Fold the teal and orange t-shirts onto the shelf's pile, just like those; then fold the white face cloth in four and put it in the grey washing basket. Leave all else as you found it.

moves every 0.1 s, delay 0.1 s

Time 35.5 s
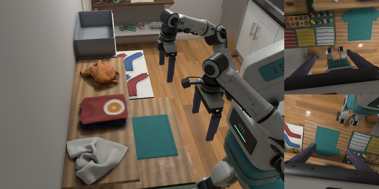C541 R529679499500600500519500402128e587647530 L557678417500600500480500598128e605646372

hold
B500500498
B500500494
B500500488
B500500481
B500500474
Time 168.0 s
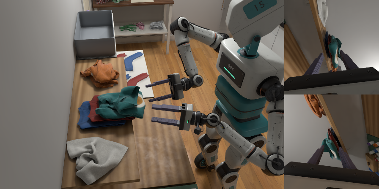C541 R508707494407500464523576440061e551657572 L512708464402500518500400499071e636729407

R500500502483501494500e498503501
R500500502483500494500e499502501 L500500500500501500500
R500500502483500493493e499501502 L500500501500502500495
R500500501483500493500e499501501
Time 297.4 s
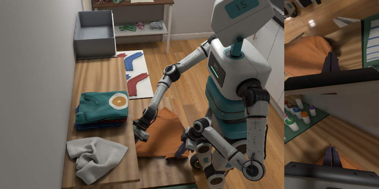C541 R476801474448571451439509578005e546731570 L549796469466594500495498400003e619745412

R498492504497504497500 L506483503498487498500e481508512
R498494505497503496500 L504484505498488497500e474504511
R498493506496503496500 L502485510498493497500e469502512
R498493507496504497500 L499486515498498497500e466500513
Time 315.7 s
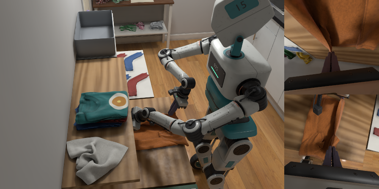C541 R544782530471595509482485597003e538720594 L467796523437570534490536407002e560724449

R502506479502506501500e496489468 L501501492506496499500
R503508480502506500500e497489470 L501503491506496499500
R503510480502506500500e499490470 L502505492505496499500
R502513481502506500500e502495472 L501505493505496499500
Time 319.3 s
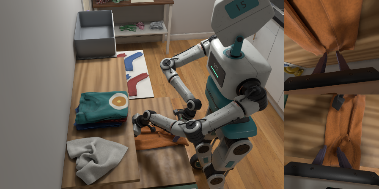C541 R547801500465593491486504599043e541722572 L468803507436575516484507402038e560723447

R502500487497495501500 L501501486500507502500e503494484
R502499491497495501500 L502500486501506501500
R503496494 L503496487
R502493497 L504493488500501500500
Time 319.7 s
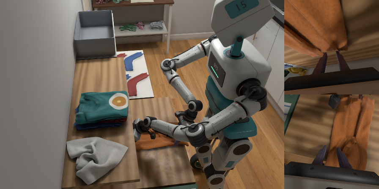C541 R548800495464592486480507598043e541722571 L469802501437574521476508403038e562721440

R503489498 L505491488
R504485498 L505489488
R503483499 L506488489
R503483499 L506488491
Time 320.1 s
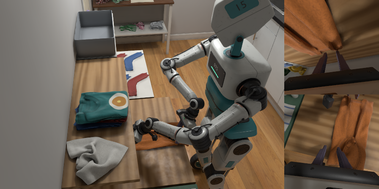C541 R550794495464592485480508598043e540720570 L471797496436574521476507403038e564718433

R503487500 L504490494
R502491500 L503493496
hold
R500499500 L500499500
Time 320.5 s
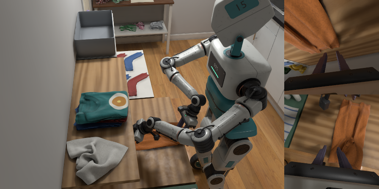C541 R550790495464592486480508598043e540718570 L473794494437574521476507403038e565716430

hold
hold
R500500504499500500500 L503499496501499500500
R499499508497500499500 L506498492504497500500
R499497512495500499500e494497522 L509496487506495499500
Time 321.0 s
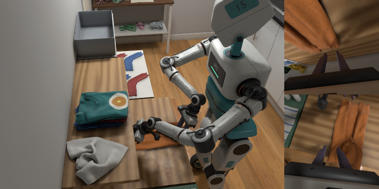C541 R550789497465592483480511597043e539718573 L474793492436574522479511403038e567716427

R498496516493500499500e494496528 L512495483508494499500
R497496518492501499500 L515495480510493499500
R497496519492501498500 L517495479511493499500
R497496520492500498500 L517495480511492499500e523499477
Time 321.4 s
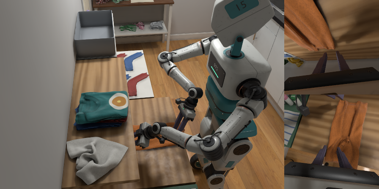C541 R549788504466590473481521596043e537717587 L480791483435572526489524404038e576717417

R497496519492500498500 L516495482511492499504
R496497517491501498500 L516495484511493499500
R496498516491501499504 L516495486511493498500
R497497515492500499500 L516495489511492498500
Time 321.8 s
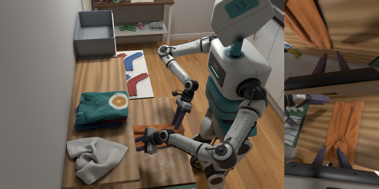C541 R548786512468586461482535592043e539718606 L487789476433568530501540408042e586717409

R498497513492500498500 L515494492511492499500
R498498511492501498500 L514495493510492499500
R498499510491501498500 L513495496511492499504
R497499508492500499500 L513496499511493499500
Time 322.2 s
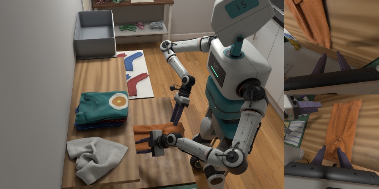C541 R547785517470582450484547587047e545718621 L494786473430564532513555418046e595720404

R498499508492500499504e513497525 L514497501510493499500
R498498507492500499500 L514497502511492499500
R497498507493500499500 L514497503511492499504
R497499506493501498500 L514496504511492499500
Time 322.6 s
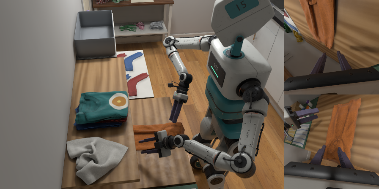C541 R546784520471576441485557581051e551717632 L500785473428560534523568430050e603723402

R497499505493501498500 L514496504511492499500
R496499505493500499500 L513497503510493499500e520514501
R495499505493500499505 L513497503510493499504e522517503
R495499505493501499500e517503516 L513497504511492499500e523518505
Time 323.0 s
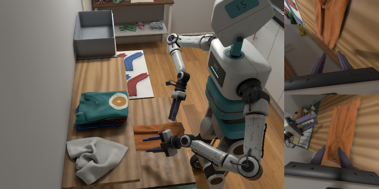C541 R544784523473569433487566574051e557716640 L507784475425556535532577445054e612729402

R495499505493501499500e518505515 L512496506511492499500e525522509
R494500504493500499500e516504513 L512497507511492499500e528528514
R494500503493500499500e514503511 L512498508511492499504e530531519
R494500503493500499500e513503510 L512497508510492499500e531532523
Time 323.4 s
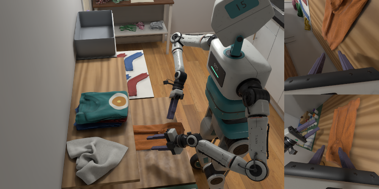C541 R542784524473562427489574567056e564718645 L512782478422551535539584464058e624740408

R493499503493500499504e512502508 L512497509510492499500e531531528
R492500503493501498500e510503507 L512498510511492499500e532531533
R493500502493501498500 L512497511511492499500e532531540
R493500501493500499500 L512498513511492499500e533530548
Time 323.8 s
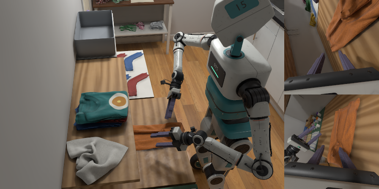C541 R539784525474555420491581558060e569719648 L518781482419547533544588483058e638754422

R493500500493500499500 L512498515510492499500e532526554
R494501499493501499500 L512499515509493499500e530521558
R494502499494501499504 L510499515509493499506e527516557
R495501499495500499500 L507499513507495500500e519509546
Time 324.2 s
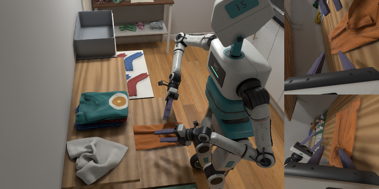C541 R536784525474547415493586550060e571722649 L523780489416544531547588502058e651763446

R497500500 L504499508504497500500e512504533
R498500500499500500500 L502500504502498500500e506502517
L501500502501499500500
L500500501
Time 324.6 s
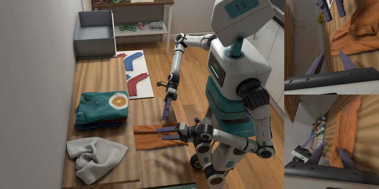C541 R535784525475544414493588547064e571722649 L525780491415543530547588507064e655764455

hold
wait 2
B497500500
B487500500
B473500500
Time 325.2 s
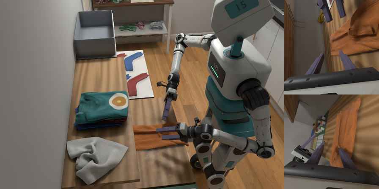C541 R536784525475544414493588547064e573722649 L525781491415543530547588507064e657764455

B460500499
B450500499
B444500500
B441500500
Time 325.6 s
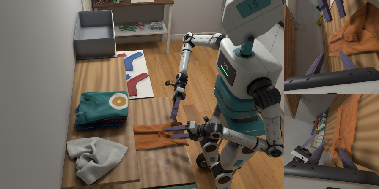C541 R555784528475544414493588547064e594722652 L544781494415543530547588507064e678764458

B441500499
B445500499
B453500499
B464500500
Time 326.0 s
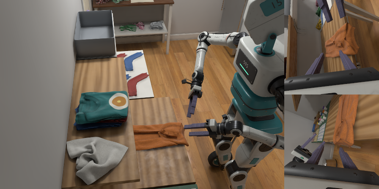C541 R580784532474544414493588547064e619722656 L570780498415543530547588507064e702764462

B476500500
B489500500
hold
hold
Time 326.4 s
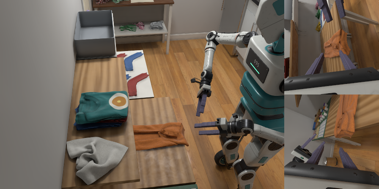C541 R589784533474544414493588547064e626722657 L579780499415543530547588507064e708764463

hold
hold
hold
hold
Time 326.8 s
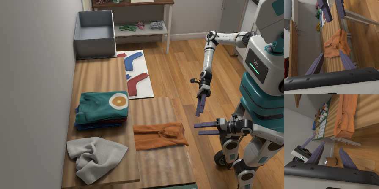C541 R589784533474544414493588547064e625722657 L578780499415543530547588507064e708764463

hold
R501500499
R503500498499499499500
R507500495497498497500
R511499492495498496500
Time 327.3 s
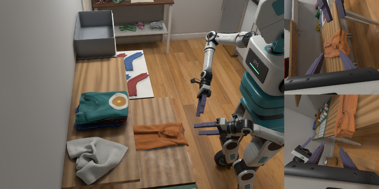C541 R590784532476544413494588546064e625722656 L578780499415543530547588507064e708764463

R514498489493498495500
R514496487491498494500
R513494486489499494500e501511494
R510492486488501494500e501511494
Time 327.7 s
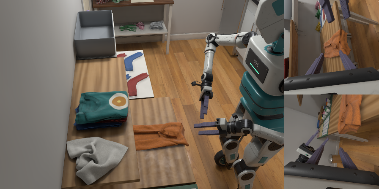C541 R596783527482534408500594535064e626727654 L578780499415543530547588507064e708764463

R505490486487504494500e501513493
R499490488486507494500e502514492
R491492492487510495500e504515492
R484497497488513495500e505515492
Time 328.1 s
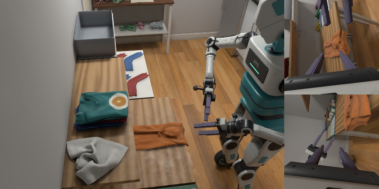C541 R596778521475515404512599512064e627732651 L578780499415543530547588507064e708764463

R479502502490516495500e505516492
R475509507494519495500e506516492
R473517512497520495500e507515492
R474524517501521496500e508514491
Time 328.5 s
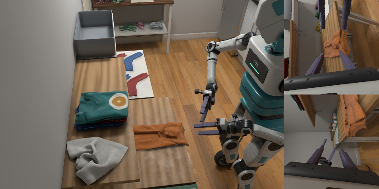C541 R587781523454507412519598498064e629739647 L578780499415543531547588507064e708764463

R478529520504520495500e508513492
R482533522506519494500e507513493
R486535523507517494500e507512493
R492533521508514494500e506509494
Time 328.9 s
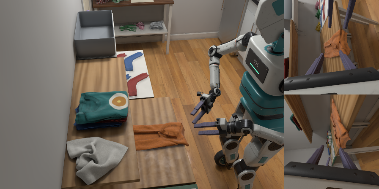C541 R577794532431517430526596497064e632745644 L578781499415543531547588507064e708764463

R496529519508512495500e505507495
R498524516507509496500
R500517512505506497500
R500509506503504498500
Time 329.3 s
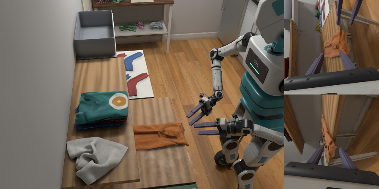C541 R576806540422529444533594503064e634747642 L578780499415543530547588507064e708764463

R500503502
hold
R500500500
hold
hold
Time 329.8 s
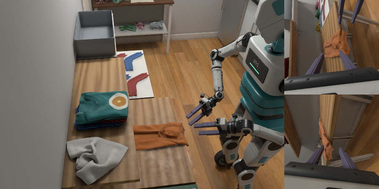C541 R576808541421531447534594504064e634748642 L578780499415543530547588507064e708764463

L499498504501501501500
L498494514502504503500
L497488527503508506500
L497481540506512508500
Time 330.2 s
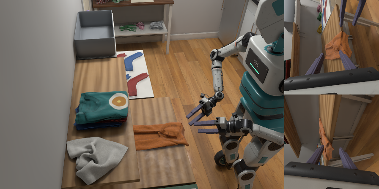C541 R576808541421531446534594504064e634748642 L577777506415538537543590507064e706765461

L500475549508514510500
L505471554510516512500
L511471556511517513500
L515473553512517512500
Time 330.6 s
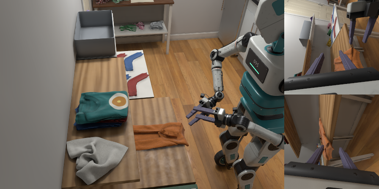C541 R576808541421531446534594504064e634748642 L579765529422516560529595512064e699765454

L518477546513515510500
L519485535513511507500e472493472
L516496522511507504500
L511509508508503501500e470486469
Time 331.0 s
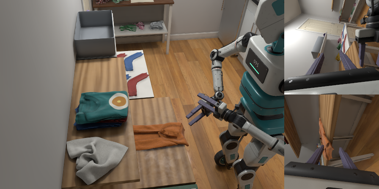C541 R576808541421531446534594504064e634748642 L587759545432496573521594525064e687763443

L504522495505499498500e470483468
L497535481500494495500e473482470
L493544469496490493500e477481473
L490552457492487492500e481480476
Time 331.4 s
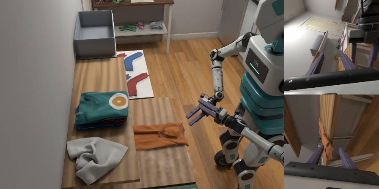C541 R576808541421531446534594504064e634748642 L586773538426499567525593529064e675755430

L490555448488485492500e485480479
L491554442486484492500e488482482
L493549440486485493500e490484484
L496541443486487494500e493485487
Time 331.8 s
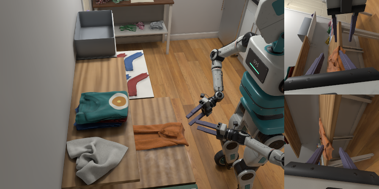C541 R576808541421531446534594504064e634748642 L582797512413519546530594517064e669747422

L498532450487489495500e495488490
L500523461490491496500e496491493
L501514475493494497500e498495496
L500506489e499498498
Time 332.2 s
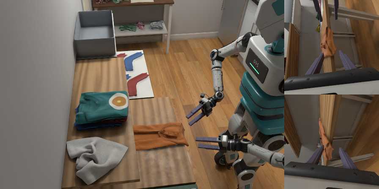C541 R576808541421531446534594504064e634748642 L582807494410530531533594506064e668742418

hold
hold
hold
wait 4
R498501499 L498501501
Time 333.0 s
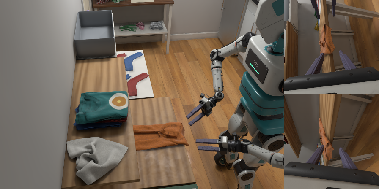C541 R576808541421531446534594504064e634748642 L582808494410531530534594506064e668742418

R496502498500500500506 L495502501500499500507
R493502497 L492502501
R491502496500500500512 L490503501500500500512
R489503495 L489504502
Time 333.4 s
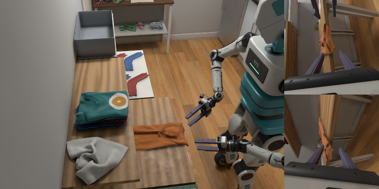C541 R574809540421531446534594504076e633749640 L579809494409531529534594506074e666743420

R487504495501500500505 L488503502500500500505
R488502495 L487502501
R489501495500500499500 L487500502
R489501493 L487500502
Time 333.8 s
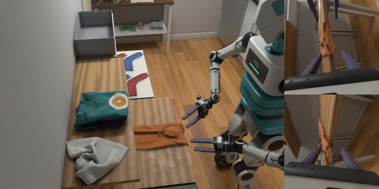C541 R568810538421531447534594504081e631749638 L574810495409531530534594506081e663745422

R487500492 L486500502
R486500492e491499491 L484501503
R486500492 L484501503
R489500493 L487501502
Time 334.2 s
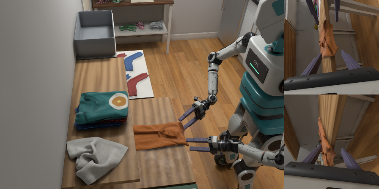C541 R562810534422531446534594504081e627750634 L567810496409530530534594506081e660746424

R493500496500500500488 L491500502500500500489
R498496499 L497495501
R502491501500500500475 L503491500500500500475
R504488502 L505489499
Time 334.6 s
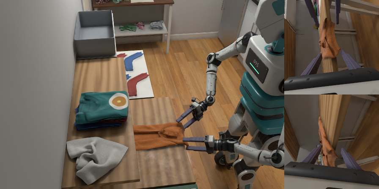C541 R560808533422531446535594504056e627749634 L565808497409531530534594506060e659745424

R504486501500500500487 L504487499500500500482
R503486500 L502486501
R501487499500500500495 L501487502500500500496e497493495
R497490499 L497489502
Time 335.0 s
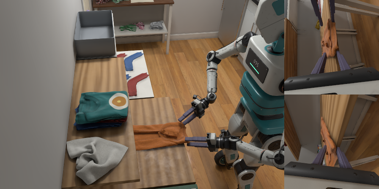C541 R562803533422531446535594504038e626747636 L566803497409531529534594506038e659742422

R493493497 L492492502
R491497495 L490496502
R490499494 L489498502
R490500494 L488499503
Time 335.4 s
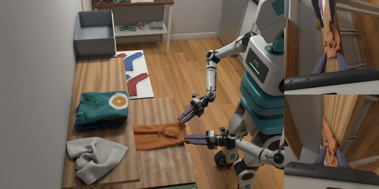C541 R558800532422532447535594504038e624747635 L563800498409531529534594506038e657742422

R490500494 L489500503
R491500495 L491500502
R493500497 L494500501
L497500500
